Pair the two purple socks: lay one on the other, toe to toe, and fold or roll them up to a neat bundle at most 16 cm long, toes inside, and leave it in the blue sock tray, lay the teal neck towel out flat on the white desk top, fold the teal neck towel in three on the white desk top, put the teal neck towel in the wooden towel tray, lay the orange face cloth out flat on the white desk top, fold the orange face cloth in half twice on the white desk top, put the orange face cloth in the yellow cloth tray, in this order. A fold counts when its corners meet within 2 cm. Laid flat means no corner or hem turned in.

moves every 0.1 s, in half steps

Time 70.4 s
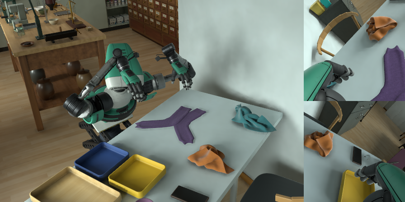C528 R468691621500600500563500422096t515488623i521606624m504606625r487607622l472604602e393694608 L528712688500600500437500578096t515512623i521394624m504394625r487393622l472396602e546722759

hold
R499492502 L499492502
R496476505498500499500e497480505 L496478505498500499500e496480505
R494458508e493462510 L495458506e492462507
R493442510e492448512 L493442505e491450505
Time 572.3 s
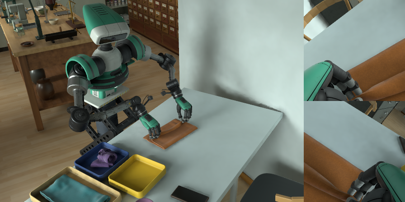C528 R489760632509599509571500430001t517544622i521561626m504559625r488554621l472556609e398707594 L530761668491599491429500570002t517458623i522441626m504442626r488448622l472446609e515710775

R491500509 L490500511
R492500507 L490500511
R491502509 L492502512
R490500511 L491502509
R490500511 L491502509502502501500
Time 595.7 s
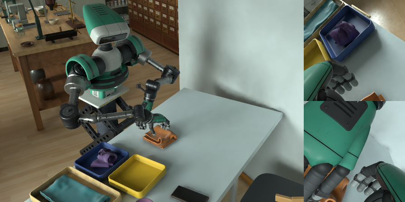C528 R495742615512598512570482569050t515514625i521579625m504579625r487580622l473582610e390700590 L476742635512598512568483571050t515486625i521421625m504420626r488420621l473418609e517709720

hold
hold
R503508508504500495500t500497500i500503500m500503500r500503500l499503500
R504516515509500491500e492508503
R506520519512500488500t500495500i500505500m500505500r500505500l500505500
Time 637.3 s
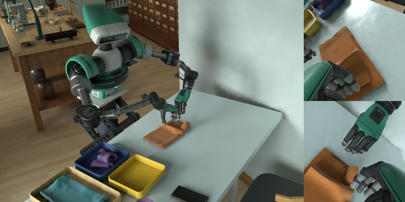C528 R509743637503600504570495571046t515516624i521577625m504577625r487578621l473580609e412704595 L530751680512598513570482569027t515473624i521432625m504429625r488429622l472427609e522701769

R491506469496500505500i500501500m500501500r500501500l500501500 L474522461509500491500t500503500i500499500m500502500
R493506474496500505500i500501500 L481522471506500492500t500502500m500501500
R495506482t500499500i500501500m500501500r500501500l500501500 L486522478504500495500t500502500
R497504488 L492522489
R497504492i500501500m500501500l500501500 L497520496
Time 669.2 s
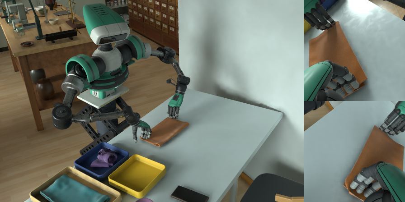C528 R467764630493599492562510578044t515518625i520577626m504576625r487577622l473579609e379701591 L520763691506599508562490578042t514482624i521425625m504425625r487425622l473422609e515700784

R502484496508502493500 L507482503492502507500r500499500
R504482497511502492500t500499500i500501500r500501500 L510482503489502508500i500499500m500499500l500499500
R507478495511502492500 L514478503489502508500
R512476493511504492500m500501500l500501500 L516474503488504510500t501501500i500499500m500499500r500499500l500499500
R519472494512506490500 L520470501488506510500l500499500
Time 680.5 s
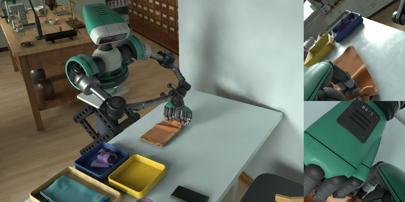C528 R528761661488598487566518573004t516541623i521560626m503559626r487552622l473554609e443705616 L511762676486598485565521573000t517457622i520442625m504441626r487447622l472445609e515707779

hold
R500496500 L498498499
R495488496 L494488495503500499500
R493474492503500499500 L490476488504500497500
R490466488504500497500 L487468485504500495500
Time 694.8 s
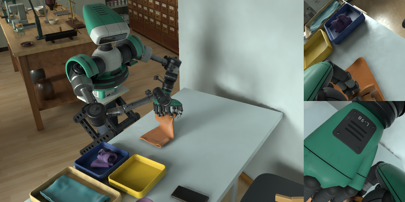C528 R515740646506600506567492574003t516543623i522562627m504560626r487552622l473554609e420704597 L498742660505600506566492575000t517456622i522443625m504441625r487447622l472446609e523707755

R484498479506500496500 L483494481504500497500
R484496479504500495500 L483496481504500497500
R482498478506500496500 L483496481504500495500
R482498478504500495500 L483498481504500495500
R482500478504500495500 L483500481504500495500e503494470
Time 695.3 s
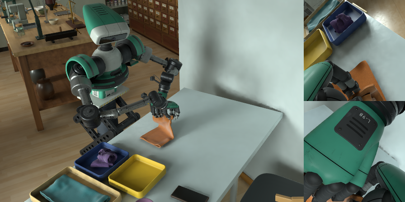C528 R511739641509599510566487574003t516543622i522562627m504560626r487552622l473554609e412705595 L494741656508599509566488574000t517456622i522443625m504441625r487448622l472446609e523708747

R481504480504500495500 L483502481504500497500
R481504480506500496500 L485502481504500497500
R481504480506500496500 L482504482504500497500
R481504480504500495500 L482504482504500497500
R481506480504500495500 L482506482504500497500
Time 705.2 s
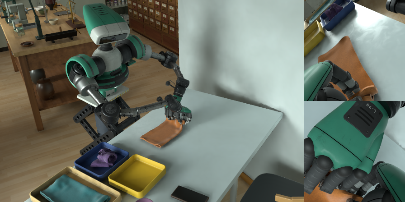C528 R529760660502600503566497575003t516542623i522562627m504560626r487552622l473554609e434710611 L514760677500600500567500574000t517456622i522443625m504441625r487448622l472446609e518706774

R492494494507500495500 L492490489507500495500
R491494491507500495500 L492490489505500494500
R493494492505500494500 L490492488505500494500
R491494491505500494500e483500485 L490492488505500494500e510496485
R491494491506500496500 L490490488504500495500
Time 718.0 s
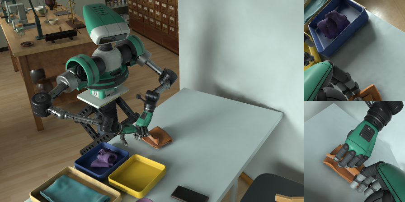C528 R458747601515598514571480567046t515516624i521577625m504578625r487578622l473580609e358684594 L475758635512599512568483572001t516458623i521443626m504442626r487448622l472446609e513716723

L497500496496500505500t499507501i500499499m500499499r500493500
Ll500494500
L497500496496502503500t499508501i500496500m500497500r500494500l500494500
L497500496496502505500t499504500
L497502496495502506500t500504500i500496500m500496500r500496500l500495500
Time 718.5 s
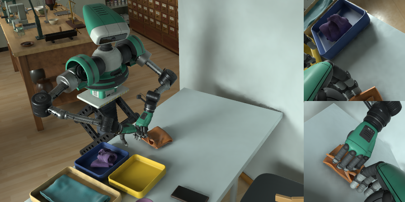C528 R458747601515598514571480567046t515516624i521577625m504578625r487578622l473580609e358684594 L474758634508599509569488571013t515467624i521439625m504439625r487439622l473437609e513717724

L499502497496500505500m500498500
L499502497496500505500t500504500i500496500m500496500r500496500l500496500
L497500496495500506500
L495502496493502505500t500505500i500495500m500495500r501496500l500496500
L495502497493502505500t500503500i500497500m500497500l500498500
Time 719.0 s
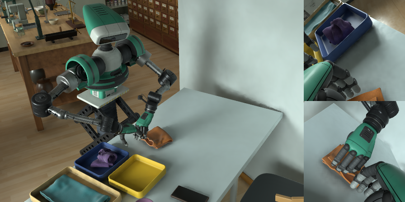C528 R458747601515598514571480567046t515516624i521577625m504578625r487578622l473580609e358684594 L473759632504600504570494571023t515472624i521434625m504434625r487434622l473432610e512719725

L496502498492500507500t500504500i500496500m500496500r500496500l500496500
L496500498494500508500
L496500498492502507500t500504500i500496500m500496500r500496500l500495500
L497500496492502507500l500497500
L497502496491502509500t500505500i500496500m500496500r500496500l500496500e501502512
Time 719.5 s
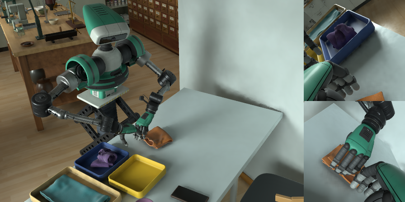C528 R458747601515598514571480567046t515516624i521577625m504578625r487578622l473580609e358684594 L472759631498600497571504570033t515477624i521429625m504429625r488429622l473426610e511721728

L495502496491502509500t500503500
L496500498491504509500t500504500i500496500m500496500r500496499l500496500
L496502498490504511500
L499500497490502511500t500503500i500497500m500497500r500497500l500497500
L498502499491502509500t500503500i500498500
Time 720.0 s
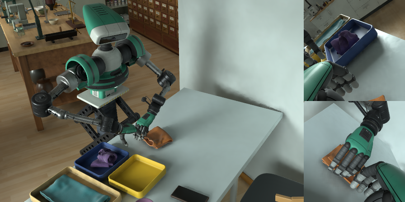C528 R458747601515598514571480567046t515516624i521577625m504578625r487578622l473580609e358684594 L471760631490599490572514568042t515481624i521425625m504425625r488424621l473422610e511722731

L496502498493502505500
L496502498495500506500i500499500m500499500r500499500l500499500
L496502498495500506500
L498502499496500505500
L500502500496500505500
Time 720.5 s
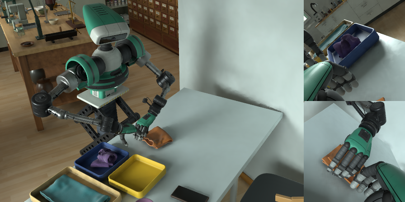C528 R458747601515598514571480567046t515516624i521577625m504578625r487578622l473580609e358684594 L470760630484598485571522567045t514483624i521423625m504423625r487423622l473421610e510724733

L501502498
hold
L498502499499500502500
hold
Lt501500500
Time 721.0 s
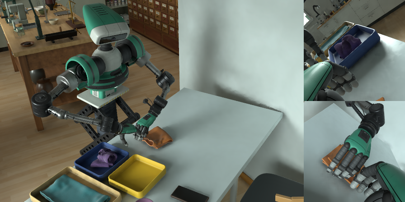C528 R458747601515598514571480567046t515516624i521577625m504578625r487578622l473580609e358684594 L470761630482597484571524566046t515484624i521423625m504423625r487423622l473421610e509725734

hold
R510496494500494500500t500501500i500499500m500499500r501499500l500499500
R529490481501484498500 Lt501500501
R548488470501478498500t501503500r500498500l500498500e563558484
R554490466500474500500t501507499i500497500m500498500
R552490470500474500500t500501500i500499500m500499500r500498500l500498500
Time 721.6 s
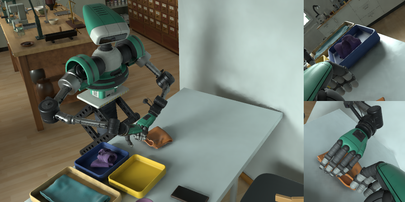C528 R466745596513598516561479576042t515519624i521576625m504576625r487576622l473578609e368693592 L470761630482597484571524566046t515484625i521423625m504423625r487423622l473421610e509725734

R547490476500476500500t500506499i500496500m500498500
R543494485500478500500t500499500i500498500m500498500r500498500l500498500
R546498493500478500500t500503500m500499500
R549500504500478500500t500508499i500496499m500497499r500498500l500498500 Lt500500499
R557500516500476500500t500499500i500499500m500499500r500498500
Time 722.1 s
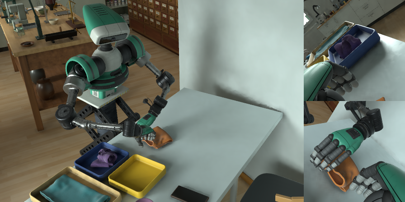C528 R477744593510598520545478587034t515524624i521572625m504574625r487574622l473576609e388701590 L470761630482597484571524566045t515483625i521423625m504423625r487423622l473421610e509725734

R560502527500478500500t500505500i500496500m500498500r500497500l500498500
R560502536500480500500t500496501i500500501r500498500
R557502539501482498500t500500501m500500501l500498500
R551504542501486498500t500497500m500498500 Lt499501500
R543504543501492498500t500499500i500499500m500498500r500499500
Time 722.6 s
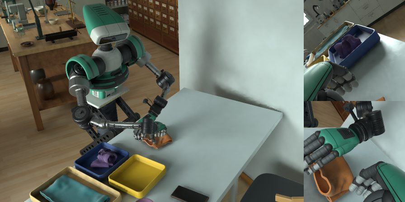C528 R492745601507597522529477593032t515524624i521571626m504572626r487571622l473573609e407704593 L470761630482597484571524566045t515483624i521423625m504423625r487423622l473421610e509725734

R536502544500496500500i500499500e531500509
R533502543500496500500
R531506542
R531508542501498498500m500499500l499499500
R530510543 Lt500500501
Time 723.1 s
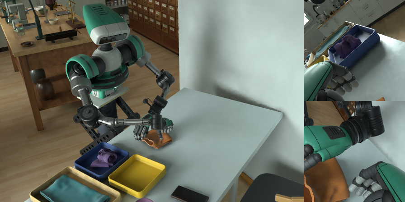C528 R500746612506597523526477594031t515523624i521570626m504570625r488570622l473573609e414705596 L470761630482597484571524566046t515484624i521423625m504423625r487423622l473421610e509725734

R527510544503498499500
R525512545503498499500
R522512546t500501500
R520516550
R519516552503500499500
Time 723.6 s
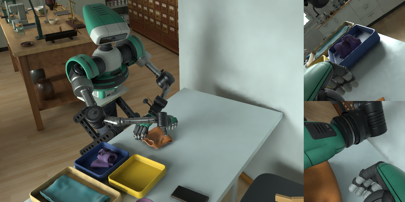C528 R506749623506597524525475594031t515524624i521570626m504569625r488570622l472572609e419708600 L470761630482597484571524566046t515484625i521423625m504423625r487423622l473421610e509725734

R519516552
R516510541 Lt501500499
R507506523e505500503
R501500507501500498500
hold
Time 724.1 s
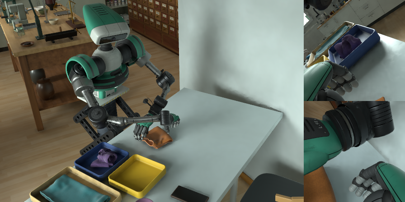C528 R509752632507597525525474593030t515524624i521570626m504569625r488570622l472572609e421710602 L470761630482597484571524566045t515483624i521423625m504423625r487423622l473421610e509725734

hold
R497508496
R495516491
R495522491499500502500
R496520494 L500498500t500500501
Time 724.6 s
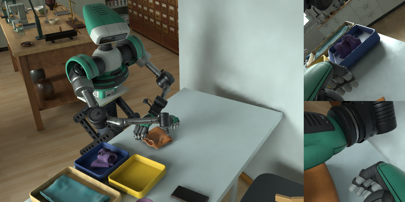C528 R509754630507597525525474593030t515524624i521570626m504569625r488570622l472572609e421711602 L470761630482597484571524566046t515484624i521423625m504423625r487423622l473421610e509725734

R496518498
R496516498
R498512499
R500510500
R500510500
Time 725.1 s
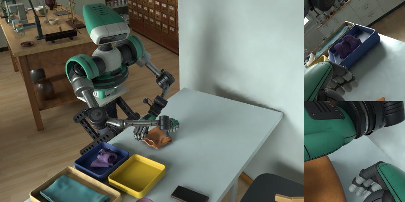C528 R508758630506597525525474593030t515524624i521570626m504569625r488570622l472572609e421712603 L470761630482597484571524566045t515483625i521423625m504423625r487423622l473421610e509725734

R500510500
R500508500
R502506501 Lt500501499
R501504503
R503502504
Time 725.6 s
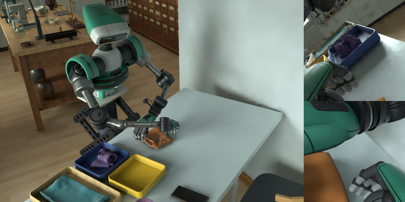C528 R509760630506597525525474593030t515524624i521570626m504569625r488570622l472572609e421712604 L470761630482597484571524566046t515484624i521423625m504423625r487423622l473421610e509725734

R503502504
R505502504 Lt499500500
R505502504
R505502504
R505502504
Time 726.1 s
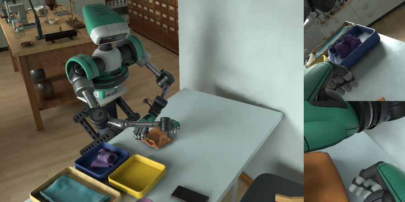C528 R509761631506597525525474593030t515524624i521570626m504569625r488570622l472572609e422713604 L470761630482597484571524566046t515484624i521423625m504423625r487423622l473421610e509725734

R505502504 Lt500500501
R505500504
R505502504
R506502505 Lt501500500
R506502505
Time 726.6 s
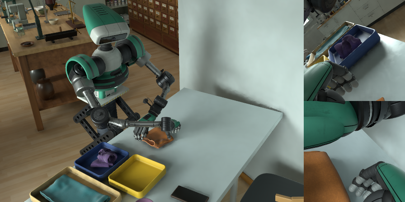C528 R511761632506597525525474593030t515524624i521570626m504569625r488570622l472572609e423713605 L470761630482597484571524566046t514484625i521423625m504423625r487423622l473421610e509725734

R505500504
R505502504
R505502504
R505502504
R504500502
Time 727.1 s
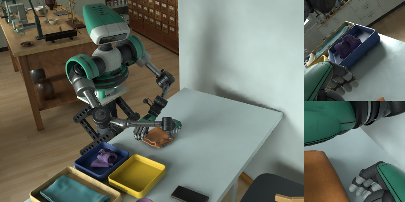C528 R512762633506597525525474593030t515524624i521570626m504569625r488570622l472572609e425713606 L470761630482597484571524566046t515484625i521423625m504423625r487423622l473421610e509725734

Rt499500500
hold
hold
R499494502500498500500 Lt501500499
R500488504t499499501i500501500m500501500l500501500
R500484504
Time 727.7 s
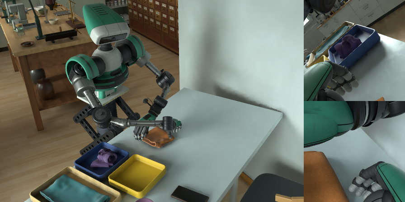C528 R512761633506597525524474594031t515524624i521570626m504570625r488570622l472572609e425713606 L470761630482597484571524566046t515484624i521423625m504423625r487423622l473421610e509725734

R498486504t499498500m500502500r500501500l500502500
R499486502497500501500i500501500
R499486502t500499499r500502500 Lt500500501
R497486496496500500500t501498500i500502500m500502500r500503500l500502500
R494486490496502500500i500502500
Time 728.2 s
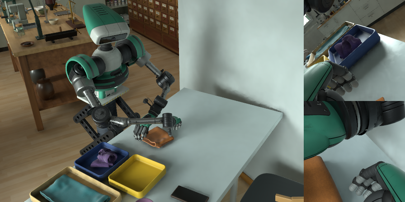C528 R512757634506597523524476594035t515522624i521571626m504572625r487572622l472574609e424712605 L470761630482597484571524566046t515484624i521423625m504423625r487423622l473421610e509725734

R488484483495506502500t500496500i500504500m500504500r500504500l500504500
R485482477492508503500t500498500i500502500m500502500r500502500l500502500
R481484471492510503500t500494500i500505500m500505500r500505500l500505500e476484477
R482486469492510503500t500498500i500502500m500502500r500501500l500501500
R481490471492508503500t500494500i500506500m500506500r500506500l500506500
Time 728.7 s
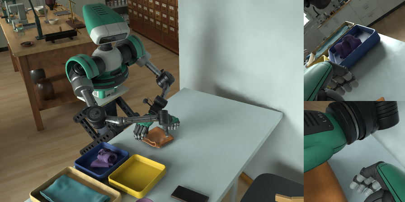C528 R508753627505598517531483594045t515517625i521577626m504577625r487578622l472580609e419709600 L470760630482597484571524566046t515484625i521423625m504423625r487423622l473421610e509724734

R481494475494508504500t500499500i500501500m500501500r500501500l500501500
R484496479495508502500t500494500i500506500m500506500r500506500l500506500
R485498480495508502500t500498500i500501500m500501500r500501500l500501500
R486498482496506503500t500494500i500506500m500506500r500506500l500505500
R486498482496506503500t500498500i500502500m500502500r500502500l500501500
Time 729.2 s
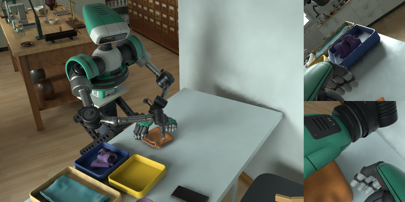C528 R504753622504599511537488592055t515512625i521581626m504582625r487582622l472584609e414708597 L470761630482597484571524566046t515484625i521423625m504423625r487423622l473421610e509724734

R487500485497506501500t500494500i500506500m500506500r500506500l501502500
R488502488498506499500
R493502492500504500500
Rl500501500
hold
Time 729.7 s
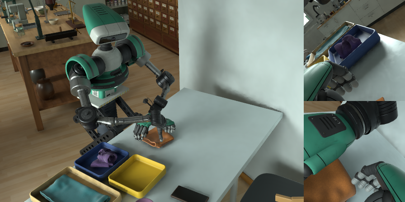C528 R502753619504599510541489591066t515506625i521587626m504587625r487588622l473587609e411707596 L470761630482597484571524566046t515484625i521423625m504423625r487423622l473421610e509724734

Rl500501500
Rl500502500
R499504502500504500500t500501500i500501500m500499500r500499500
R498514504503508499500t501506500i500498500m500498500
R496522505504512497500t501500500i500501500m501500500l500499500
R494522504504512497500t500507500i500497500m500498500r500499500
